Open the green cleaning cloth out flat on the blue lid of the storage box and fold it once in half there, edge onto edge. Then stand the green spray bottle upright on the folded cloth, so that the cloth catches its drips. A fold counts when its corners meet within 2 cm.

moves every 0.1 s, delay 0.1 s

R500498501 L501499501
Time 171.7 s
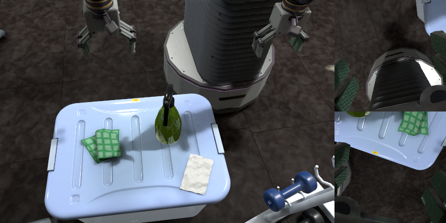C555 R466639398501600500402501482112e436558492 L589650412500600500402500482112e676602460

hold
R500499502
R500500503500501500500
R499501504499502501500e497507501 L500498501
R498502505499503501500e495511503
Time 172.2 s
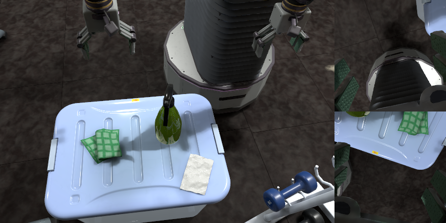C555 R465639398501600500401501483112e436558492 L589650412500600500402500482112e676602460

R498503506499503501500e495512503
R498504506499504501500e494514504
R499505506499504501500e494516503
R501506505499504501500e494518503
R502507505499505501500e494522502
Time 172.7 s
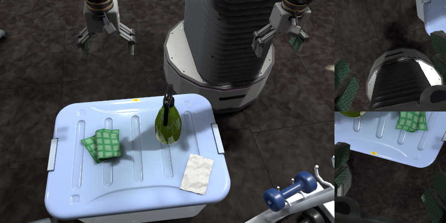C555 R465643400499600498400499490112e433566495 L589650412500600500402500482112e676602460

R504507505498505501500e494525502
R507507504497504501500e495526501
R510507502497504502500e496527499
R513506501497505502500e497531497
R515505499496505501500e497534497
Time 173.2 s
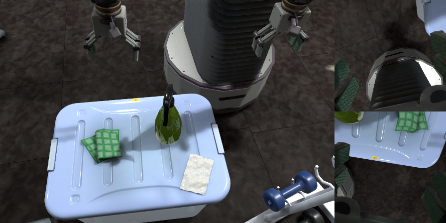C555 R469647401496600494400496499112e430577497 L589650412500600500402500482112e676602460

R518504497495504501500
R522501495495504501500
R524500494494504501500e503532490
R525498493493503501500
R528495492493503500500
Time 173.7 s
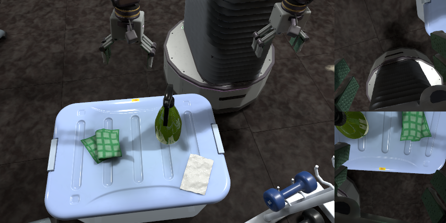C555 R480649398494599484400495508112e430594493 L589650412500600500402500482112e676602460

R528494492493503500500e508527486
R527491492492503500500e510521484
R528489492492502500500e510518484
R527489493492502500500e510517485
R525488493493502499500e510514485
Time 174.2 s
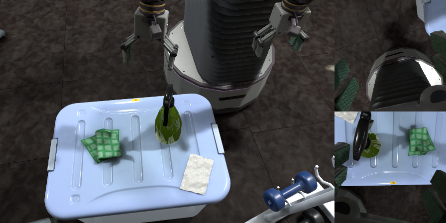C555 R494646393492596473401496514112e434606486 L589650412500600500402500482112e676602460

R522488494494501499500
R520488495494501500500
R518489497494501500500
R514491498495501499500
R510492499497501499500
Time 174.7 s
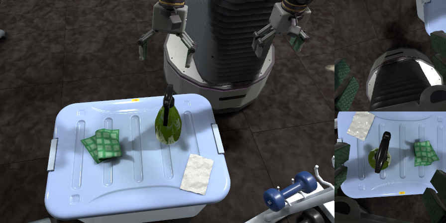C555 R505640390492592461401499517112e439612479 L589650412500600500402500482112e676602460

R507494500498500500500
R504497500
hold
hold
hold
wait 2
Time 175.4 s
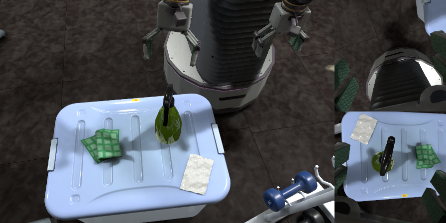C555 R509638389492591459402500518112e440614477 L589650412500600500402500482112e676602460

R501497502
R501496502
hold
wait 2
R500500501 L501500501
R501506501e500506499 L501507501e499509500
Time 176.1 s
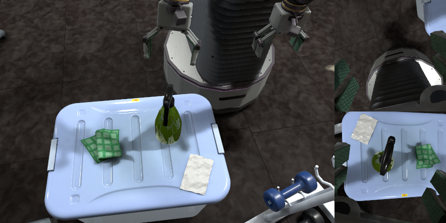C555 R509638389492591459402500518112e441614477 L589650412500600500402500482112e676602460

R501514501e500514499 L501515501e499517500
R501520501e501520499 L501520501e499520500
R500518501e501520500 L500518500e499519500
R500513501e501518499 L500514501e499516499
R500506501e501514497 L501507501e499511499
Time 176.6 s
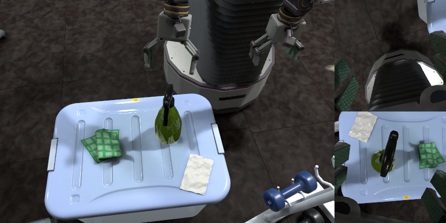C555 R509647389493591459402500518112e440621478 L589659412500600500402500482112e676610460

L501500501
hold
hold
hold
R501510496500499500478
